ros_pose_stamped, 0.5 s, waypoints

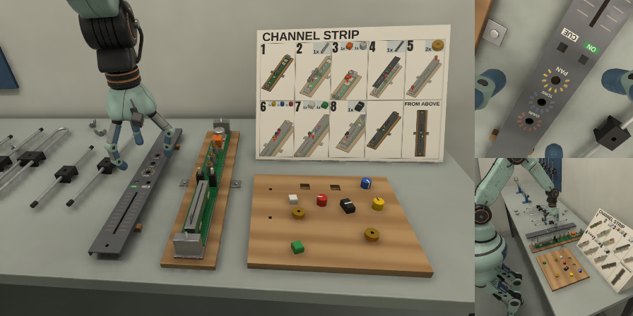R 417 183 61, 1 0 -100, -29 96 0, 90, tips 0 -53 147, 46 26 147, -46 27 147. Base. Camera -8 -227 404, 76 34 -56, 38 -92 -5
pose: {position: {x: 0.4173, y: 0.1826, z: 0.0611}, orientation: {x: -0.146, y: 0.989, z: 0.000, w: 0.003}}
gripper: {position: 0.0900}
thumb: {thumb_x: 0.0000, thumb_y: -0.0529, thumb_z: 0.1466}
index: {index_x: 0.0458, index_y: 0.0264, index_z: 0.1467}
middle: {middle_x: -0.0460, middle_y: 0.0266, middle_z: 0.1466}
base: {forward: 0.0000, left: 0.0000, turn_left: 0.000}

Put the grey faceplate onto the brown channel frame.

pose: {position: {x: 0.4006, y: 0.1932, z: 0.0328}, orientation: {x: -0.146, y: 0.989, z: 0.001, w: -0.001}}
gripper: {position: 0.0904}
thumb: {thumb_x: 0.0000, thumb_y: -0.0531, thumb_z: 0.1465}
index: {index_x: 0.0462, index_y: 0.0261, index_z: 0.1466}
middle: {middle_x: -0.0464, middle_y: 0.0269, middle_z: 0.1465}
base: {forward: 0.0001, left: 0.0000, turn_left: 0.000}
